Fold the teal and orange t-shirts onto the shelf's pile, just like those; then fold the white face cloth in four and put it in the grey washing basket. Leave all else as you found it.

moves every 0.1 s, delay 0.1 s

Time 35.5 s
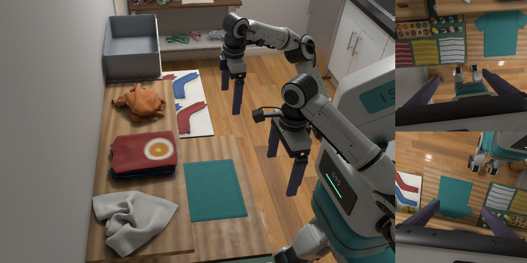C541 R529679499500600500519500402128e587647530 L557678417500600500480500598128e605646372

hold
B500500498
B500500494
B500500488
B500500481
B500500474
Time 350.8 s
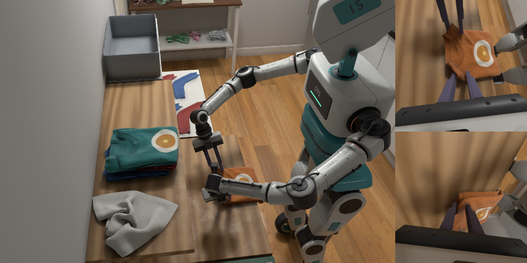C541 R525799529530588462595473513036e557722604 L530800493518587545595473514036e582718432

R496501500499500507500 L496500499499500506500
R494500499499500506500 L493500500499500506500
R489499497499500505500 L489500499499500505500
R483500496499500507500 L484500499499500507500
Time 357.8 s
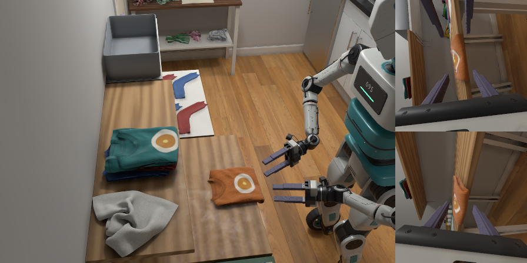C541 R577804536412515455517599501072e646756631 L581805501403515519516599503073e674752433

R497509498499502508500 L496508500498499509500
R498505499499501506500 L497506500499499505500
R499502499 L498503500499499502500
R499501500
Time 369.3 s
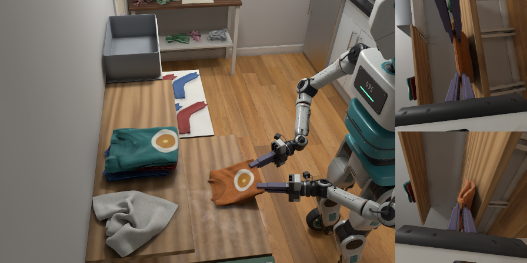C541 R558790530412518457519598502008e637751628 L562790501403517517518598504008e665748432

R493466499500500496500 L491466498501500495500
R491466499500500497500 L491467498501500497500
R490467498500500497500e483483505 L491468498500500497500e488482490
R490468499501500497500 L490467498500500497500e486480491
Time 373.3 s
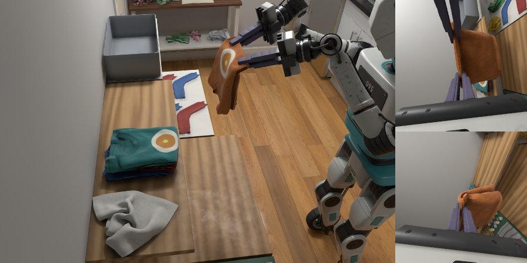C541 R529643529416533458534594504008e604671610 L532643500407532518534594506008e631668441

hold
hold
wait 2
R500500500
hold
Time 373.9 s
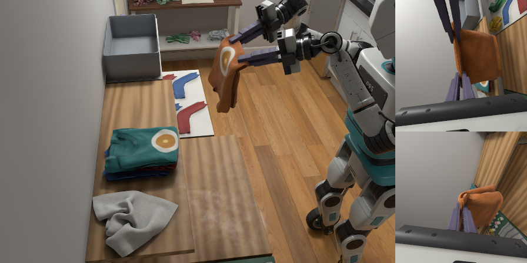C541 R529643529415532458534594504008e604670610 L532643500407532518533594506008e631668441

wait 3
B504500501
B513500504
R499501499500500499500 B524500507
L496502499500500499500 B534500510
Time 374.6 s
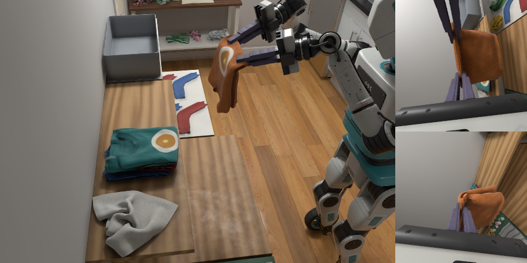C541 R524642526416533457534594504008e598670608 L528642498407532517533594506008e626668440

B543501513
B551501515
B557501517
R498501500 B561501518
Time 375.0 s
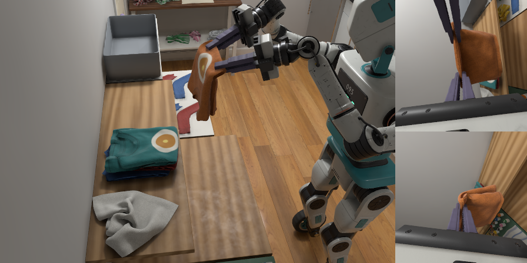C541 R503642514418533453534594506008e573670600 L508643486406532513533594507008e609667433

B564501519
B564501520
R500500499 L500500499 B563501520
R501500500 L501500500 B560501518
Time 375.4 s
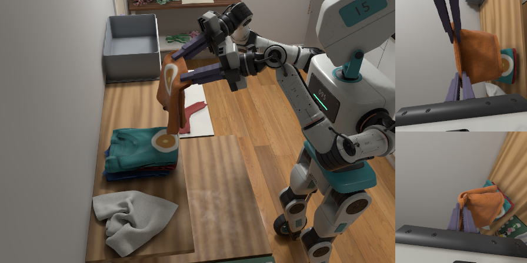C541 R476643498421533448534594508008e542670587 L483643470406532507533594509008e588667423

B555501516
B549501515
B541501513
B531500510
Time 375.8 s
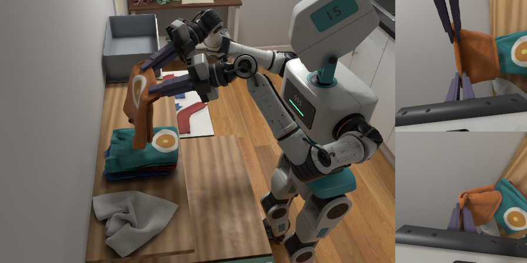C541 R456643484424533444534594510008e517670576 L464643456405533503533594511008e571667415

B521500506
B511500503
R502498501
hold
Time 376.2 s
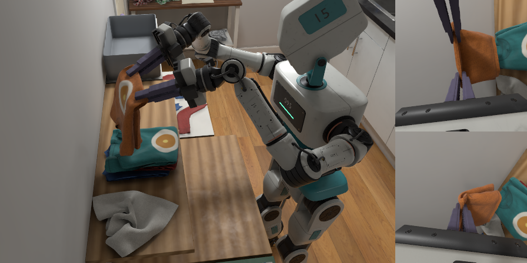C541 R451643480425533443534594510008e511670573 L459643452405532501532594511008e567667412

L501499500
hold
hold
hold
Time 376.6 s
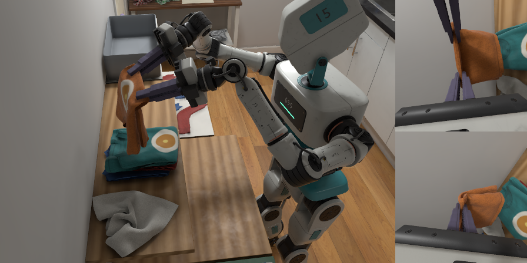C541 R452643480425533443533594510008e511670573 L460643453405532501532594511008e567667412

hold
hold
hold
hold
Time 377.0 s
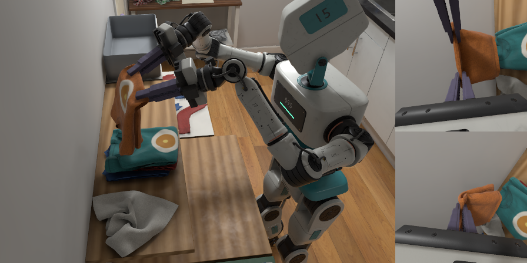C541 R451643480425533443533594510008e511670573 L460643453405532501532594511008e567667412

hold
hold
hold
hold
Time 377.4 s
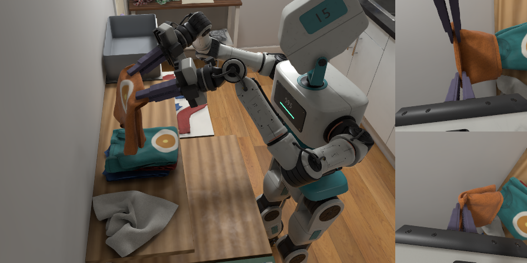C541 R451643480425533443533594510008e511670573 L460643453405532501532594511008e567667412

hold
hold
hold
hold
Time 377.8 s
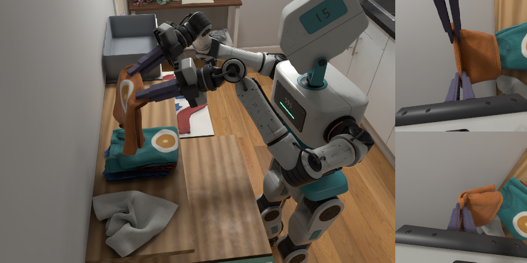C541 R451643480425533443533594510008e511670573 L460643453405532501532594511008e567667412

hold
hold
hold
hold
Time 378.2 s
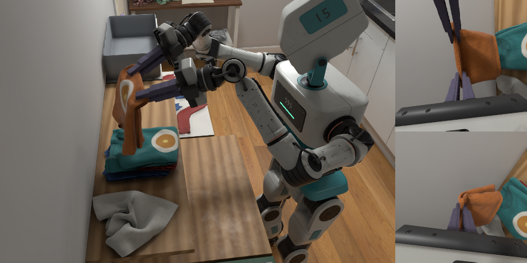C541 R451643480425533443533594510008e511670573 L460643453405532501532594511008e567667412

hold
hold
hold
hold
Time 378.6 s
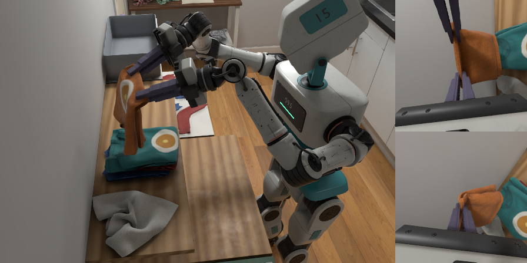C541 R451643480425533443533594510008e511670573 L460643453405532501532594511008e567667412

R497500501500501500500 L496500500500501500500
R493500502500502500500 L490500500500502500500
R489501502500504500500 L482501501500504500500
R486503503500506500500 L477502503500506500500
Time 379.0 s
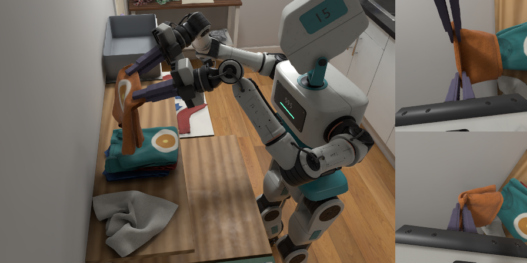C541 R449643481423533446534594509008e511670572 L455643453406532505533594510008e565668414

R485505504500507500500 L476504502500507500500
R485506504500508500500 L477505502500508501500
R486507503500508501500 L480506502500507501500
R488508503500507501500 L484507502500507500500
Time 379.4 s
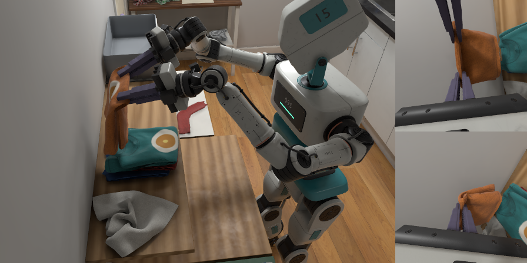C541 R442645482417533455534594505008e511670570 L445645454407532515534594506008e561670419

R490510503500506500500 L488508503500507500500
R492512502500505500500 L491511502500505500500
R494517500500503499500 L493516500
R495522500 L495520499500501500500
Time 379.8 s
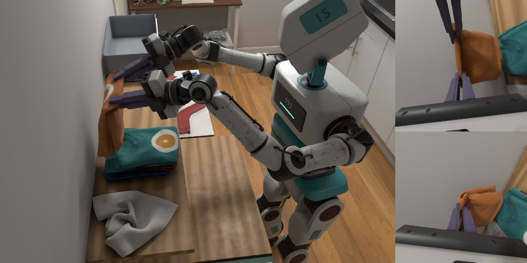C541 R438651483414533461535594502008e511672569 L441650455408533522534594504008e559673420

R496522500500500499500 L496523500500500499500
R498522500500500498500 L498522501500500498500
R505520501500500497500 L504521501500500498500
R511518502501500497500 L511519501500500497500
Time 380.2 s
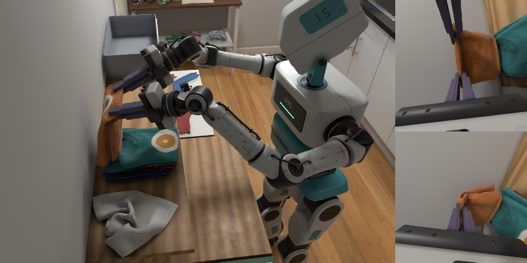C541 R438661483415535461537593502008e509678571 L440660455409535523536593504008e560679417

R515517502501500497500 L516517501501500496500
R516517502500500497500 L518517502501500497500e510507485
R516517502 L518517502500500498500
R516516501 L517516501
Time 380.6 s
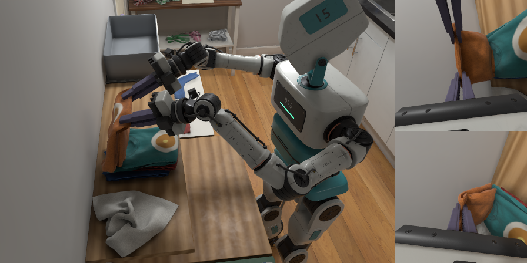C541 R445669484416538461540592503008e509682574 L448668456410538522540592505008e564683411

R516514502501500499500 L516516501
R516514503e500503508 L516516502
R516514502 L515514503
R515512502 L514511503
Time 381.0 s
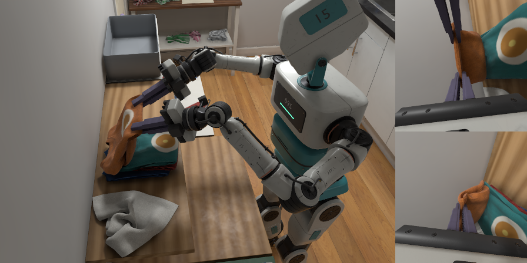C541 R452675485416539461541591503008e509684577 L455675456410538522540592505008e568688405

R511509501 L511509502
R507506500 L507506501
R504503500
hold
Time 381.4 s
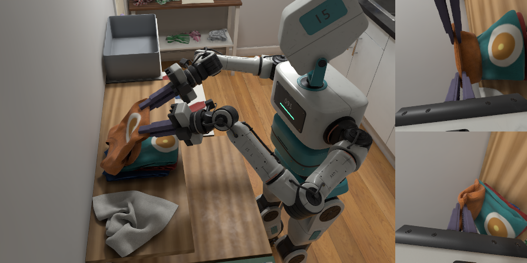C541 R456678485416539462541591503008e508686578 L458677457410538523540591505008e570690403

R500500500 L500500500
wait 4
R501500500 L501500500
hold
hold
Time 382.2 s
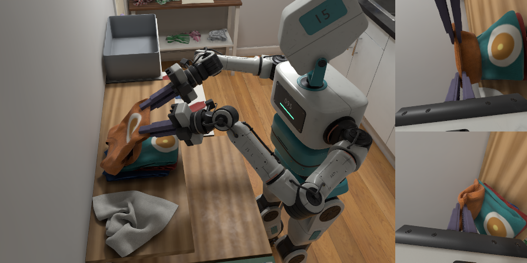C541 R456678485416539462541591503008e508686578 L458677457410538523540591504008e570689403

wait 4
R502502500500500501500 L502502501
R505504500 L505504501500500501500
R509506501499500502500 L508506501500500502500
R511507502499500503500 L511508501500500503500
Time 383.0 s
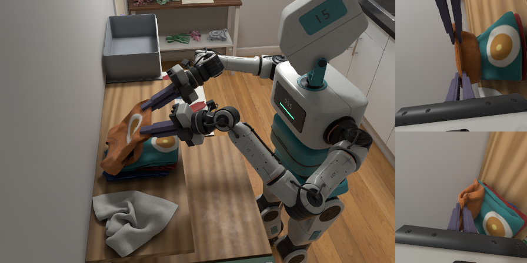C541 R458679485416538461540592503008e508687578 L460679457410537523539592505008e572691401

R512509502500500503500 L512509501499500504500
R513510502500501503500 L513511501499501503500
R513511502499501503500 L513512501500501503500
R512511501499500504500 L513512501500500504500
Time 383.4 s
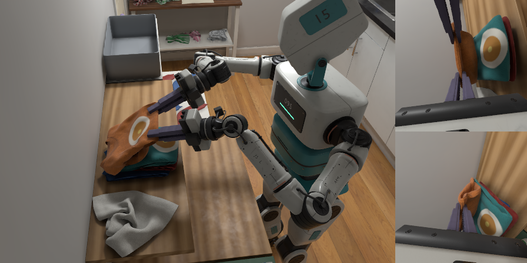C541 R463683486414533462535594502008e508690580 L466683458408533523535594504008e577696397

R512511502500500505500 L512512501499500505500
R512512502500500505500 L512512502499500505500
R512512501499500506500 L512512502500500506500
R511512501499500507500 L512511502500500508500
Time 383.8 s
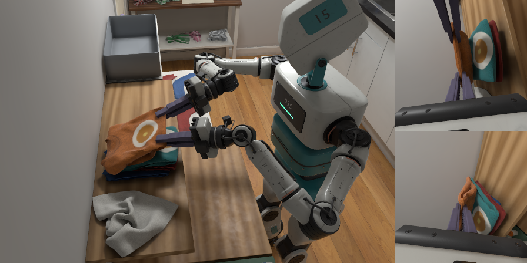C541 R469689487411524461526597501008e508695582 L472689458406524522526597503008e583703394

R510511501499500508500 L510510501499500508500
R509511501500500507500 L509509500499500507500
R507508501500500505500 L507508501499500505500
R505506501500500503500 L505506501500500503500
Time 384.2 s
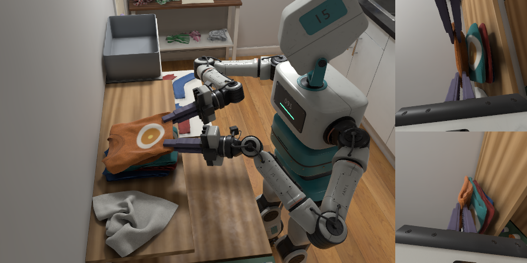C541 R473693487409515461516599501008e509699582 L476693459404515522516599502008e588710392

hold
L500501500
hold
hold
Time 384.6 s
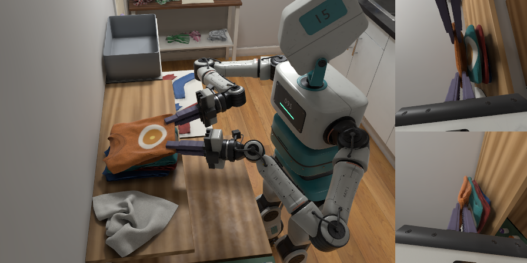C541 R474694487409514461515599500008e509699582 L476694459403513522514599502008e589711392

R500501499499500502500 L499502499499500501500
R499503498499500503500 L499503499499500503500
R499504497500500503500 L498504499
R500503498500501502504 L498503500500500502504
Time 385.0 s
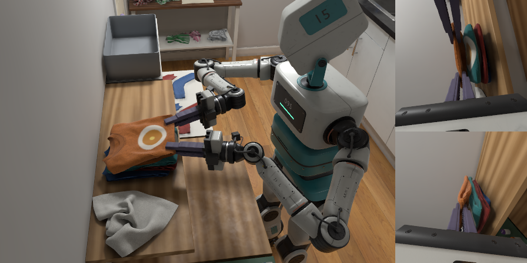C541 R474695486409510461511599500008e509701582 L476695458403511522512599501008e590713392

R500500499 L499501500
R500498499500500501508 L500498499500500501508
R500497500 L500496500
R500497500500500500509 L499496500500500500515
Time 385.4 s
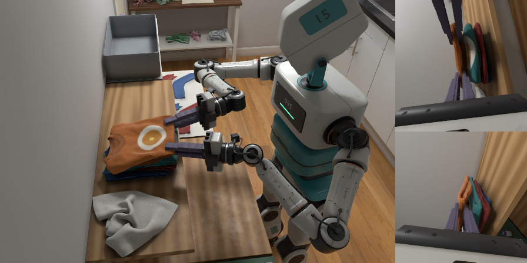C541 R474694486408509461510600500016e509701581 L476694458403510522510599501016e590713393

R500497500 L499496500
R500497499500500500508 L500497500500500500508
R500496500 L500498500
R500496500 L501498500
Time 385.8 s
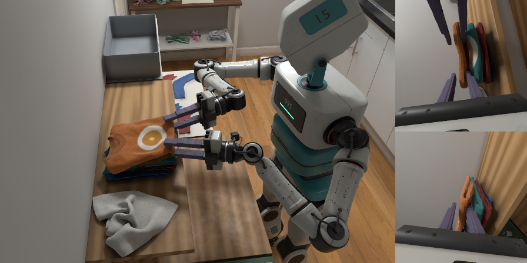C541 R474693486408509461510599500031e509700581 L475693458403510522510599501031e589712393

R502498501 L503499500
R505500502 L506500499
R511501504 L510501499
R515501505 L514500500
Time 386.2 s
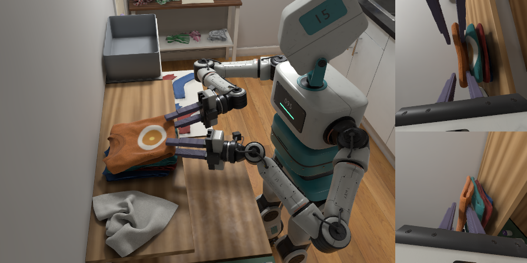C541 R476693487408509461510599500031e509700581 L478693458403510522510599501031e591712392

R516501506e500497499 L517500499
R517500507 L518500499
R517499507 L518500498
R517500507 L518501498
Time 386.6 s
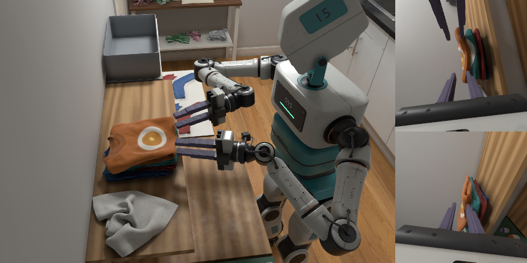C541 R484693490408509461510600500031e509699580 L486693458403510522510599501031e597711389

R516500507 L517500497
R514499506 L515499497
R510499504 L511499498
R506499502 L507499499
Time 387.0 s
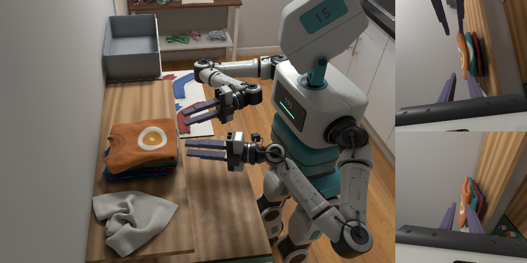C541 R490692493408509461510600500031e508699579 L493693456403510522510599501031e603710387

R503500501 L503499499
hold
hold
hold
L501499498501499499500
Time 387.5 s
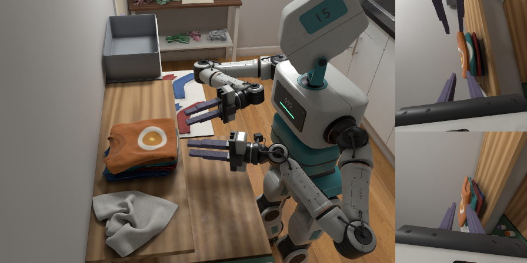C541 R491692493408509461510599500031e508699578 L493692456403510522510599501031e604710387

L503499495503498497500
L505499491505498495500
L507499487507497494500
L507499484509496493500
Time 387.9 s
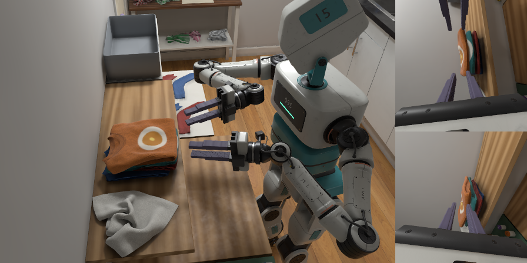C541 R491692493408509461510599500031e508699578 L495692452403515520517598509031e607707385

L507498483510495492500
L506499483509495491500
L505500484509496491500
L505500484510496491500
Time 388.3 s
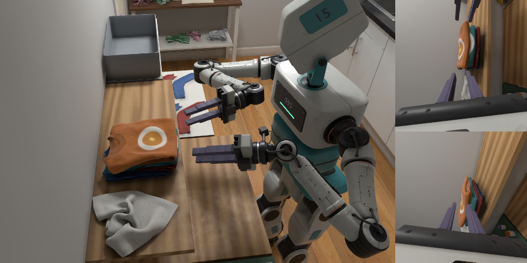C541 R491692493408509461510600500031e508699578 L499692444405526516530592527031e611703384

L505500484510495492500
L504501485509495492500
L503501486509496491500
L503500487509496491500
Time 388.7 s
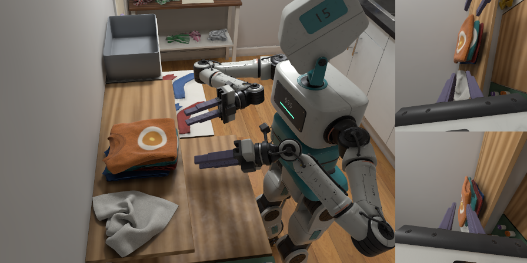C541 R491692493408509461510600500031e508699578 L500692438407535514538583541031e613700383

L503501487509495492500
L502502488510495492500
L502502488510495491500
L501502489509496491500e496495500
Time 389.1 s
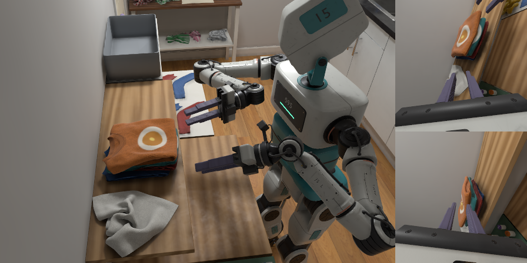C541 R491692493408509461510600500031e508699578 L502693433412545513544570555031e612698383

L499503489509496492500e495494501
L497504488509495492500
L496503487509495492500
L494503487509496491500
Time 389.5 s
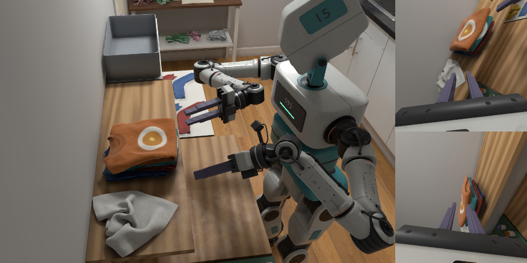C541 R491692493408509461510600500031e508699578 L501694427417554514548556567031e610697383

L493503487510496491500
L492505488510495492500
L491506488509495492500
L489506488509495492500
